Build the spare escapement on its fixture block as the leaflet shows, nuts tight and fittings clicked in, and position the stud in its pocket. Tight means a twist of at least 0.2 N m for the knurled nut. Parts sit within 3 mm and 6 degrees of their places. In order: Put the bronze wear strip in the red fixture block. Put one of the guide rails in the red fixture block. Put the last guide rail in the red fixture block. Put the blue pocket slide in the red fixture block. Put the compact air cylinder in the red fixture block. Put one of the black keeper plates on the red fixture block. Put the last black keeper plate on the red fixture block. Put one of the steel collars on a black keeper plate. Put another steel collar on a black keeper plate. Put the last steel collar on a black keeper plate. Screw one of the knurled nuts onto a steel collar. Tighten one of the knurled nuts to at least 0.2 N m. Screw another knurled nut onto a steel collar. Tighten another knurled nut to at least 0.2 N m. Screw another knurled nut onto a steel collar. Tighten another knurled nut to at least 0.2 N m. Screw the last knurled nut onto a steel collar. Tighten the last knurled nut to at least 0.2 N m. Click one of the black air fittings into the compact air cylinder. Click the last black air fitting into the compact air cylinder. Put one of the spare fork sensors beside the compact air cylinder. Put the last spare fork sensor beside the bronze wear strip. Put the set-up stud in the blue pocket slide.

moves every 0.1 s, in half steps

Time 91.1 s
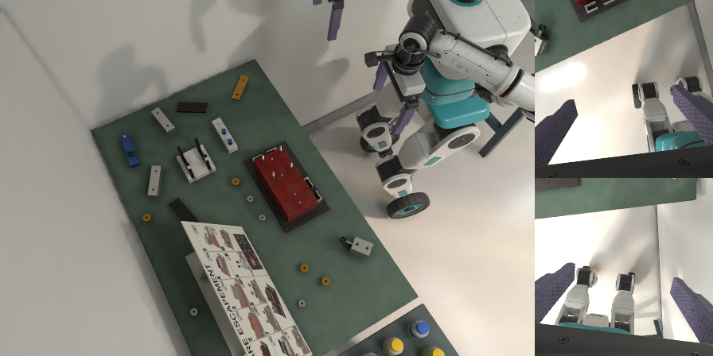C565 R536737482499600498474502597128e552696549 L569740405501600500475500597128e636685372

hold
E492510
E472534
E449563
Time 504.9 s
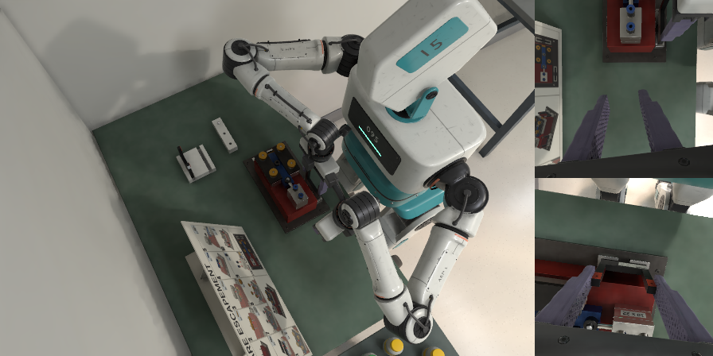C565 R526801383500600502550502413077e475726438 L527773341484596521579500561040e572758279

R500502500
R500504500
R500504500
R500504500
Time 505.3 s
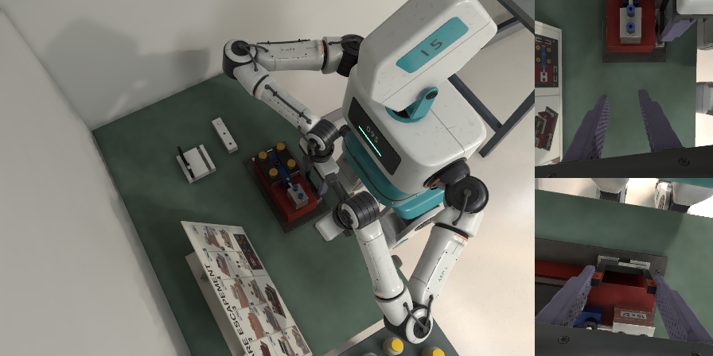C565 R526802383500600502550502413077e475727438 L527773341484596521579500561040e572758279

R499504502
R499504502
hold
hold
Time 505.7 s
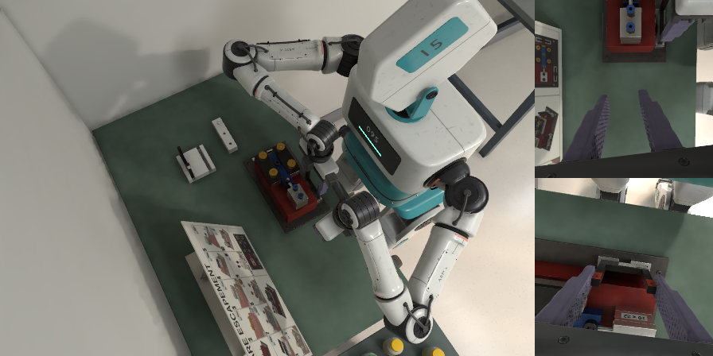C565 R526803383500600502550502413077e475727439 L528773341484596521579500561040e572758279

hold
R500502500
R500504500
R500506500
R500508500
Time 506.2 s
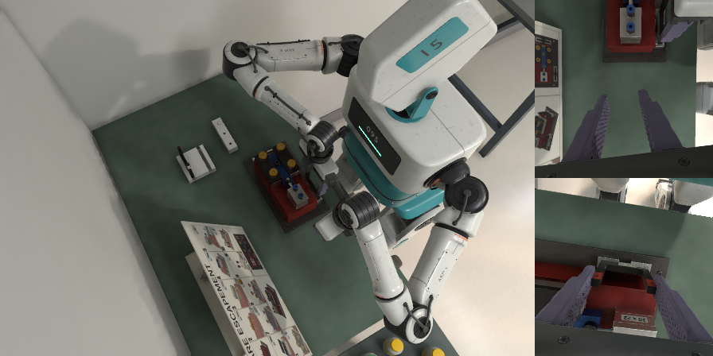C565 R526804383500600502550502413077e475728438 L528773341484596521579500561040e572758279

R500510500
R500510500
R500508500
R500508500
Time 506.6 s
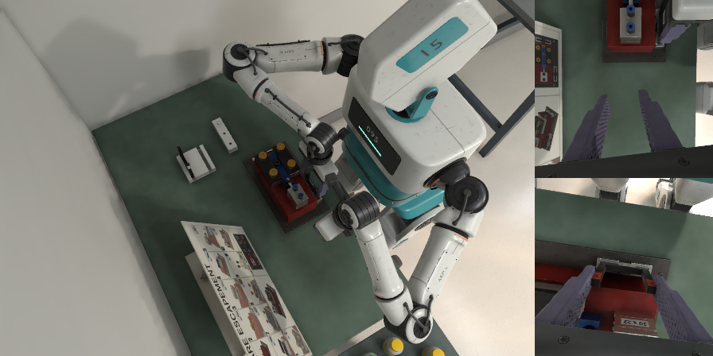C565 R526806383500600502550502413077e475729438 L528773341484596521579500561040e572758279

R500506500
R500504500
hold
hold
R500506500
R500508500
R500512500
R500514500
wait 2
R498512499
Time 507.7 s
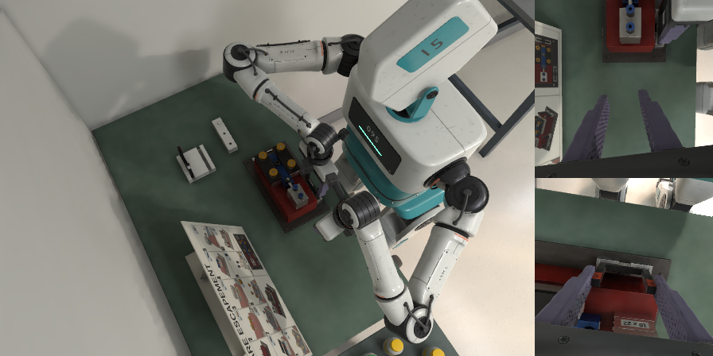C565 R526807383500600502550502413077e475730438 L528773342484596521579500561040e572758279

R498508499
R498506499
R498504499500500500515
hold
